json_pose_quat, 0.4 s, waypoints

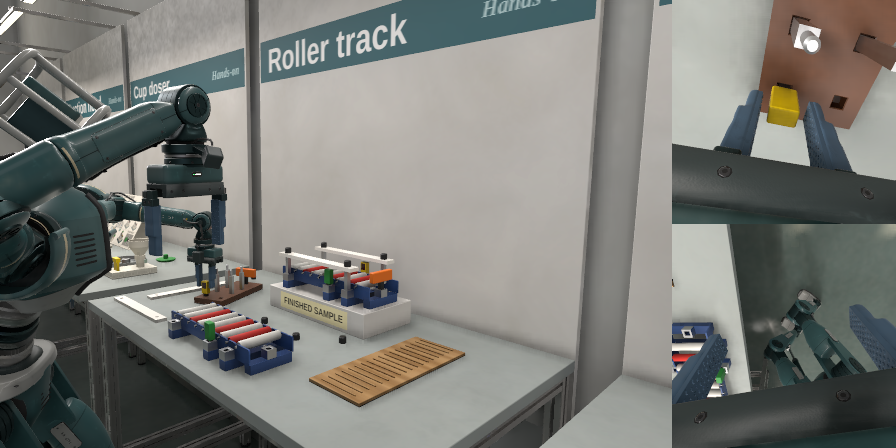R 359 -360 340, 0 0 -100, -73 -68 0, 110. L 348 480 63, 0 1 -100, 80 -59 -1, 38. Base. Camera 415 -1147 468, 22 97 -13, 97 -22 1
{"right": {"position": [0.359, -0.360, 0.340], "rotation": [0.000, 0.917, -0.398, 0.000], "gripper": 0.110}, "left": {"position": [0.348, 0.480, 0.063], "rotation": [0.003, -0.893, -0.451, 0.000], "gripper": 0.038}, "base": [0.000, 0.000, 0.000]}

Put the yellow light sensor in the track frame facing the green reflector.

{"right": {"position": [0.358, -0.360, 0.340]}, "left": {"gripper": 0.000}}
